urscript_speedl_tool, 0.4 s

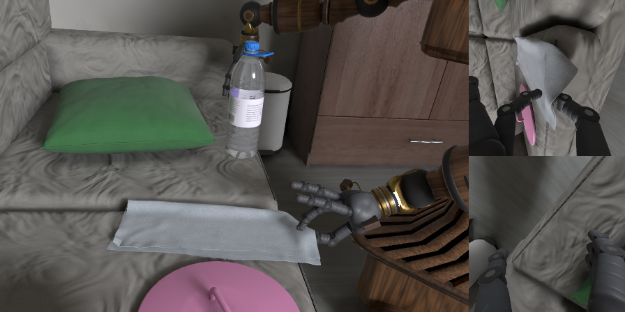R 69 414 1280, 0 100 0, -62 0 -79, 126, tips 0 -75 145, 23 74 147, 0 74 147, -23 74 147. L 191 498 652, -88 46 -10, 45 89 5, 13, tips 0 15 145, 23 -102 129, 0 -15 147, -23 -103 129. Camera 514, 4 46 89, 100 -9 0

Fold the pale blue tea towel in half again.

speedl(in_tool([0.000, 0.000, 0.000, 0.00, 0.00, 0.00]), a=5) # right
rq_move(0) # right
set_thumb([0.000, 0.000, 0.000]) # right
set_index([0.000, 0.000, 0.000]) # right
set_middle([0.000, 0.000, 0.000]) # right
set_ring([0.000, 0.000, 0.000]) # right
speedl(in_tool([-0.001, 0.009, -0.003, 0.00, 0.00, 0.00]), a=5) # left
rq_move(255) # left
set_thumb([0.000, -0.016, 0.000]) # left
set_index([0.000, 0.000, 0.000]) # left
set_middle([0.000, 0.014, 0.000]) # left
set_ring([0.000, 0.000, 0.000]) # left
